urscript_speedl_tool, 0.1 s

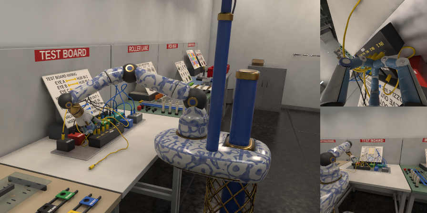R -317 494 1405, 39 71 59, -92 35 19, 1, tips 0 -8 134, 6 4 129, -6 8 135. Base. Camera 597, 1 25 97, 100 -5 0

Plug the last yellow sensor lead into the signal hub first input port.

speedl(in_tool([-0.011, 0.015, 0.025, 0.00, 0.00, 0.00]), a=5)
rq_move(255)
set_thumb([0.000, 0.000, 0.000])
set_index([0.000, 0.000, 0.000])
set_middle([0.000, 0.000, 0.000])
set_base([0.000, 0.000, 0.00])
